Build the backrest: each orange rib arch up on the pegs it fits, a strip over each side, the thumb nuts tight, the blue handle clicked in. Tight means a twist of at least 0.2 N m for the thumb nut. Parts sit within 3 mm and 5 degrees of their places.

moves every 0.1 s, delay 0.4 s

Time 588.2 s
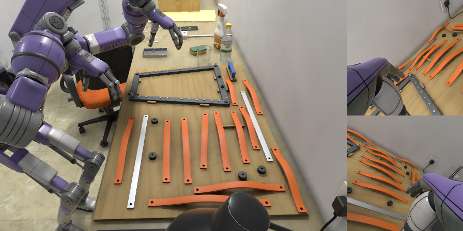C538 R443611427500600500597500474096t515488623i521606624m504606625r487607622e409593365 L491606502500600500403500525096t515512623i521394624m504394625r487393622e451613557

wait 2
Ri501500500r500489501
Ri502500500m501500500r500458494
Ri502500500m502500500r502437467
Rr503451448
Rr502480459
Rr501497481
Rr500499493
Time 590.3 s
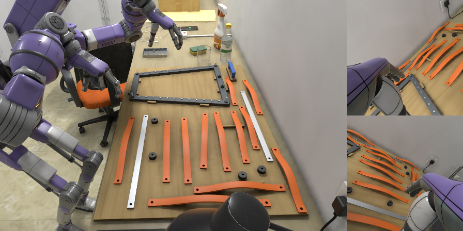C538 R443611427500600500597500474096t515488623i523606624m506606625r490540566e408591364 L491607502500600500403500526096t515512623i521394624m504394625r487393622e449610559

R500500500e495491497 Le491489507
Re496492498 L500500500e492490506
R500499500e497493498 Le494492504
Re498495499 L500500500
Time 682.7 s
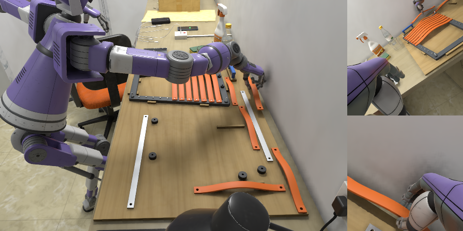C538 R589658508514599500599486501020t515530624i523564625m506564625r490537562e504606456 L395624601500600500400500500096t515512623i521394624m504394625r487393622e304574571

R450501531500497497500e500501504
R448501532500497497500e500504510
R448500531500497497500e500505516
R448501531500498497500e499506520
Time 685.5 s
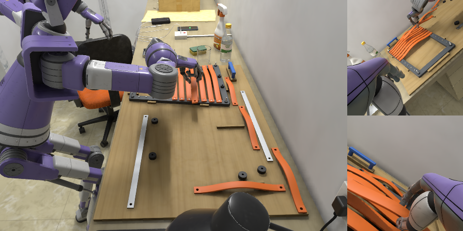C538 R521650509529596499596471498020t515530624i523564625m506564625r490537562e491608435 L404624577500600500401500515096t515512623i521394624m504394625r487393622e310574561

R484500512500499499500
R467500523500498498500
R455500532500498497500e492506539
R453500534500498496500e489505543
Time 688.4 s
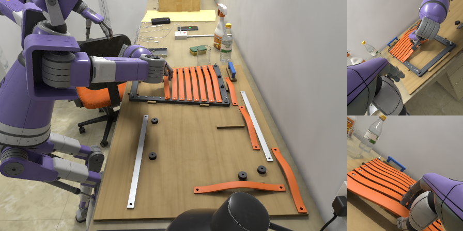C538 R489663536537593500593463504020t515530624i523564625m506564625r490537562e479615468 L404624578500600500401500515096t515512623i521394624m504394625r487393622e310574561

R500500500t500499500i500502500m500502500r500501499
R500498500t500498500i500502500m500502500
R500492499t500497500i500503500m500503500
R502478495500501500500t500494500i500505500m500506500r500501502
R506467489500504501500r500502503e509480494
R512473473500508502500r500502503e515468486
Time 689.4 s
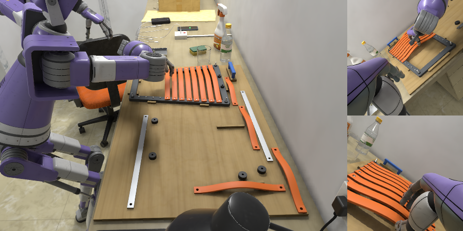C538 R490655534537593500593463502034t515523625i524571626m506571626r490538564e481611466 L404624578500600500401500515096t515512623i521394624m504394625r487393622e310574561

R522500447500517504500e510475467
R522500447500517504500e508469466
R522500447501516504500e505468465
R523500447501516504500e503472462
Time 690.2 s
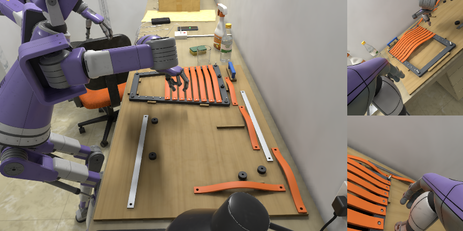C538 R506652492525596489589473463035t515522625i524572626m506572626r490540566e492587440 L404624578501600500401500515096t515512623i521394624m504394625r487393622e310575561

R522500448502515503500e493502456
R522499447502515502500e490502457
R522499447502516502500e489503461
R522500446502516502500e487503462
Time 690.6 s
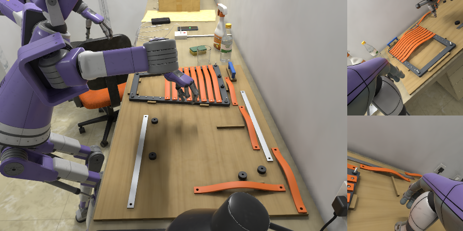C538 R515652469517598487579479442035t515522625i524572626m506572626r490540566e491583422 L404624578501600500401501515096t515512623i521394624m504394625r487393622e310575561

R523500446502516502500e486502465
R523500445503516502500e485503467
R522500446503516502500e486506471
R522500446503516501500
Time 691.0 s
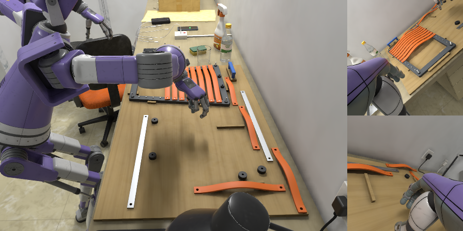C538 R523652448510599488565484426035t515522625i524572626m506572626r490540566e487583404 L404624578501600500401501515096t515512623i521394624m504394625r487393622e310575561

R522500447503515501500
R522500447503515501500
R521499447503515501500
R521500446503516500500
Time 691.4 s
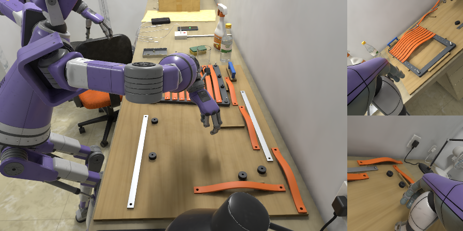C538 R532652425504599490547489412035t515522625i524572626m506572626r490540566e481585390 L404624578501600500401501515096t515512623i521394624m504394625r487393622e310574561

R521501447503515500500e499502497
R521503449503515500500e502500503
R519507453502514499500
R512518470501509499500
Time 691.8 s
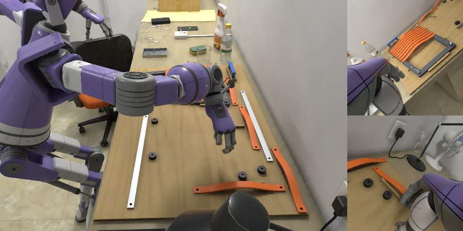C538 R540652403500600495526495404035t515522625i524572626m506572626r490540566e477588383 L404624578501600500401501515096t515512623i521394624m504394625r487393622e310574561

R506526486
R502520497
hold
hold
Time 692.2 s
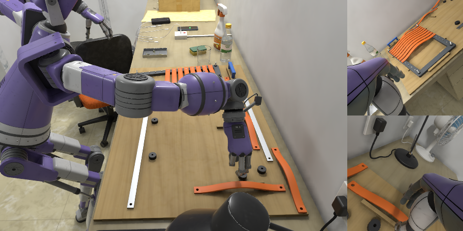C538 R548654382499600500505500400035t515522625i524572626m506572626r490540566e477589384 L404624578501600500401501515096t515512623i521394624m504394625r487393622e310574561

hold
R499508499500501500500
R499516498500502500500
R499518498
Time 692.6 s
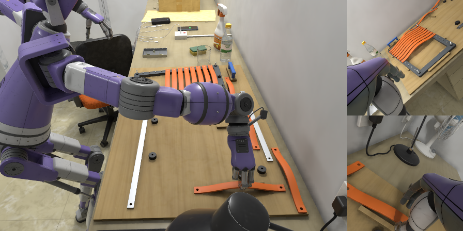C538 R550661378500600500502500400035t515522625i524572626m506572626r490540566e479592386 L404624578500600500401500515096t515512623i521394624m504394625r487393622e310574561

R499514499
R499507500
hold
hold
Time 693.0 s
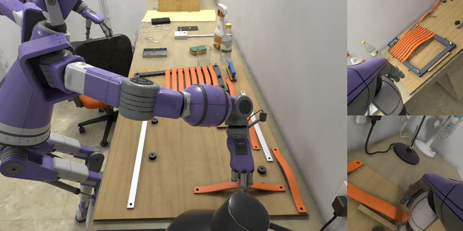C538 R549664378500600500500500400035t515522625i524572626m506572626r490540566e479593386 L404624578500600500401500515096t515512623i521394624m504394625r487393622e310574561

R500500500
Rt500504500i500495500m500496500
Rt500506500i500493500m500494500
Rt500506500i500493500m500494500
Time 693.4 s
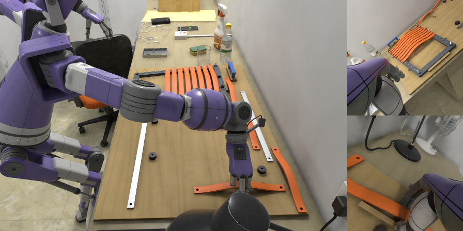C538 R549667377500600500500500400035t515522625i524572626m506572626r490540566e479594387 L404624578500600500401500515096t515512623i521394624m504394625r487393622e310574561

Rt500505500i500493500m500494500
Rt500505500i500493500m500494500
Rt500500499i500498499m500494499
Rt500504499i499496499m500498499
Rt501510497i499495498m500498498r500500499
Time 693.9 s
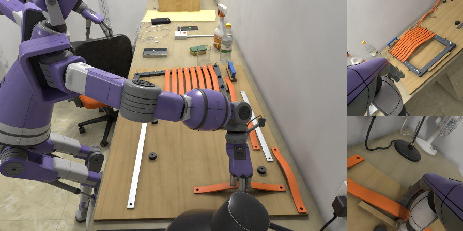C538 R549667377500600500500500400024t515527625i524565626m506567626r490540566e479594386 L404624578500600500401500515096t515512623i521394624m504394625r487393622e310574561

Rt502516496i499493498m500496498r500500497
Rt502516496i499492498m500495498
Rm500494498r500500497
Rt501514496r500498499
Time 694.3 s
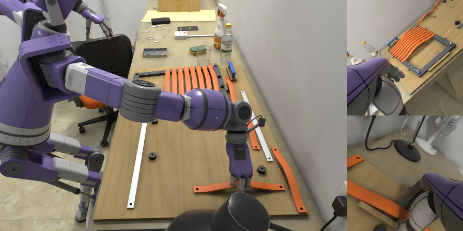C538 R549667377500600500500500400021t515526625i524562626m506562626r490540566e479594386 L404624578500600500401500515096t515512623i521394624m504394625r487393622e310574561

hold
Ri499493497r500498499
Rr500498500
Ri499493498
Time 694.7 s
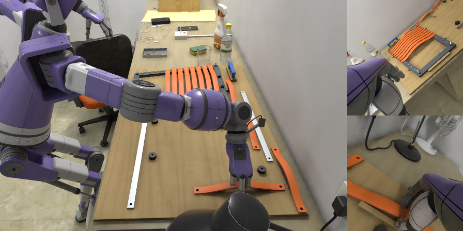C538 R549668377500600500500500400019t515528624i524562626m506563625r490540563e479595386 L404624578500600500401500515096t515512623i521394624m504394625r487393622e310574561

hold
hold
hold
hold
hold
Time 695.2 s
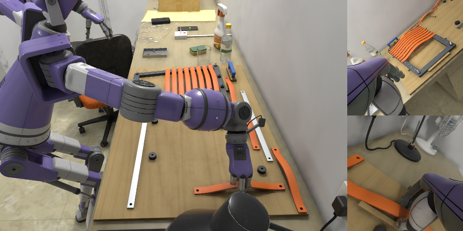C538 R549667377500600500500500400019t515529624i524562626m506563626r490537562e479594386 L404624578500600500401500515096t515512623i521394624m504394625r487393622e310574561

R500496500
R499490500
R500474500
R499461503e495483493
R498460518499497500500
R495471535498493500500
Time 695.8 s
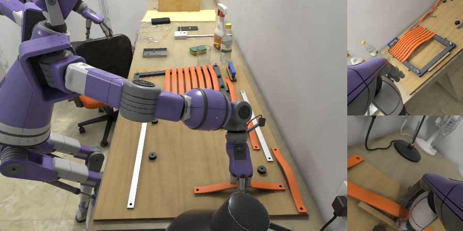C538 R549667377500600500500500400019t515529624i524563626m506563626r490537562e479594386 L404624578500600500401500515096t515512623i521394624m504394625r487393622e310574561

R493484549497490500500
R492494555497488500500
R492499558497487500500e510495515
R491501557498488500500e511495518
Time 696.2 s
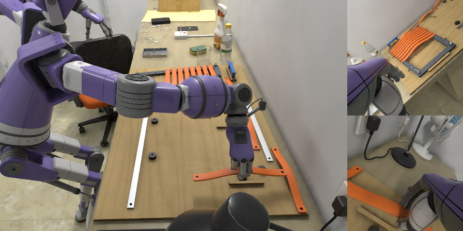C538 R548654380500600500502500400019t515529624i524562626m506563626r490537562e477589384 L404624578500600500401500515096t515512623i521394624m504394625r487393622e310574561

R491500558498488499500e513494522
R491501556498488500500e513497524
R492500558498488500500e514496529
R492501557497488499500e513497531
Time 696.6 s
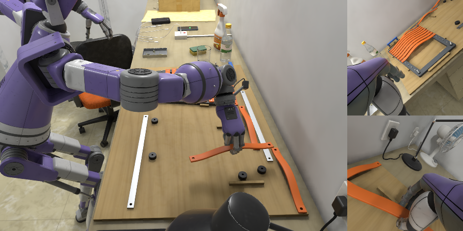C538 R545650404501600495520494402019t515529624i524562626m506563626r490537562e480587387 L404624578500600500401500515096t515512623i521394624m504394625r487393622e310574561

R491500558497488499500e512497534
R491500558498488499500e511497535
R492500557498488499500
R491500556498488499500
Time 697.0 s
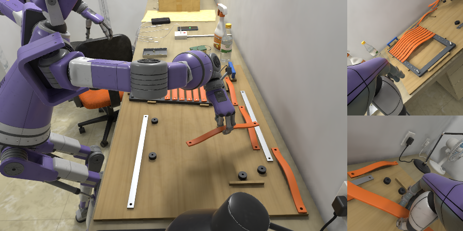C538 R542650427504600492536491407019t515529624i524562626m506563626r490537562e485585397 L404624578500600500401500515096t515512623i521394624m504394625r487393622e310574561

R491500556498488498500
R491500556498488498500e504498543
R491500557498488498500
R491500557498487498500
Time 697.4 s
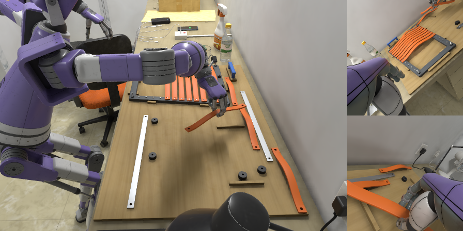C538 R539650451507599488551486415019t515529624i524562626m506563626r490537562e490584412 L404624578500600500401500515096t515512623i521394624m504394625r487393622e310574561

R491500556498488498500
R491500556499488498500e494501543
R491500557499488498500
R491500557498487497500
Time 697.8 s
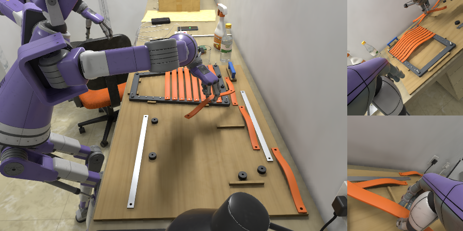C538 R536650475512598487564482426019t515529624i524562626m506563626r490537562e492584430 L404624578500600500401500515096t515512623i521394624m504394625r487393622e310574561

R491501557498487497500
R491500556499488497500
R492500553500489497500e482506539
R493500545500490498500e482502535
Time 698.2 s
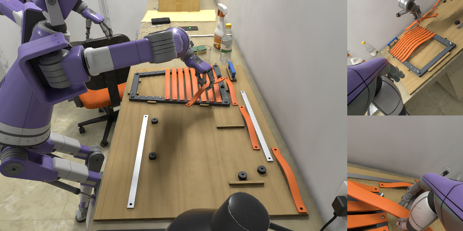C538 R533650498517598487576478438019t515529624i524562626m506563626r490537562e490585448 L404624578500600500401500515096t515512623i521394624m504394625r487393622e310574561

R496499527500493498500e489501521
R498499510
hold
hold
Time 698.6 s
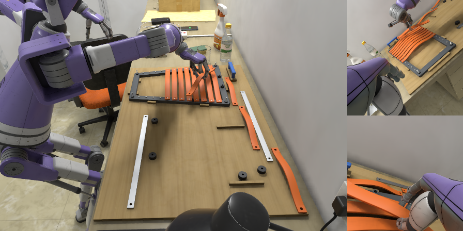C538 R530650520523597488584474452019t515529624i524562626m506563626r490537562e484589466 L404624578500600500401500515096t515512623i521394624m504394625r487393622e310574561

B500500501
B497497507
B491490518
B483482532
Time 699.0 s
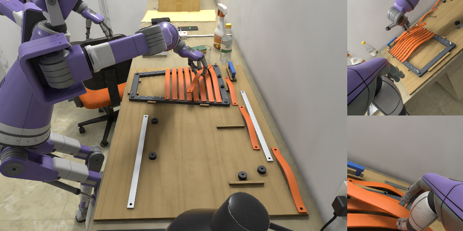C538 R529650525524596489586473456019t515529624i524562626m506563626r490537562e481589471 L404624578500600500401500515096t515512623i521394624m504394625r487393622e310574561

R499498497500500500500 B477475544
B472470554
B469466561
B466463565
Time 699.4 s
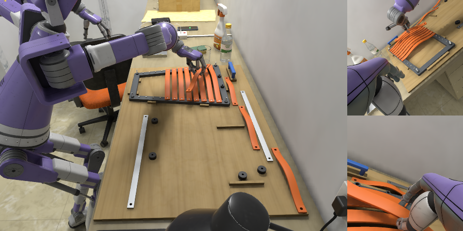C538 R527651527525596489587473459019t515529624i524562626m506563626r490537562e480589471 L399625576500600500401500511096t515512623i521394624m504394625r487393622e307574558

B466462567
B467463565
B470466561
B472469555
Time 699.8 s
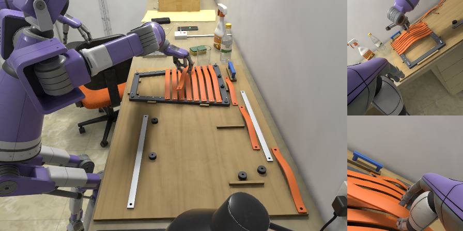C538 R510650533526596493592473473019t515529624i524562626m506563626r490537562e474589471 L377624562501600500400501496096t515512623i521394624m504394625r487393622e290574532

B477475544
B483482532
B490490519
hold
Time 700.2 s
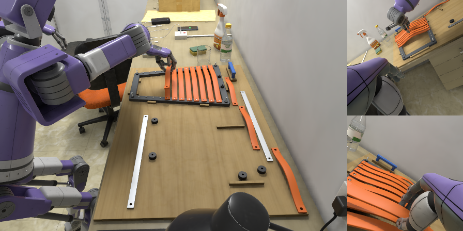C538 R491650537527596498596473490019t515529624i524562626m506563626r490537562e466589469 L354624540501600500403501477096t515512623i521394624m504394625r487393622e274574495

hold
hold
hold
hold
